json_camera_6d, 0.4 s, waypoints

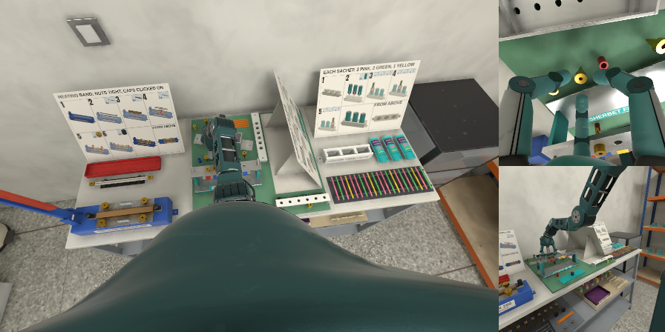R -131 -54 936, 0 47 88, 68 65 -35, 34, tips 0 -25 153, 22 13 152, -22 13 153. Base. Head -7 62. Camera 874, 0 -47 -88
{"arm": {"position": [-0.131, -0.054, 0.936], "rotation": [0.734, -0.601, 0.317, 0.679, 0.646, -0.347], "gripper": 0.034, "thumb": [0.000, -0.025, 0.153], "index": [0.022, 0.013, 0.152], "middle": [-0.022, 0.013, 0.153]}, "base": [0.000, 0.000, 0.000], "head": [-0.121, 1.082]}

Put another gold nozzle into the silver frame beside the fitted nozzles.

{"arm": {"position": [-0.133, -0.043, 0.955], "rotation": [0.734, -0.600, 0.318, 0.679, 0.646, -0.349], "gripper": 0.034, "thumb": [0.000, -0.025, 0.153], "index": [0.022, 0.013, 0.152], "middle": [-0.022, 0.013, 0.153]}, "base": [0.000, 0.000, 0.000], "head": [-0.121, 1.082]}
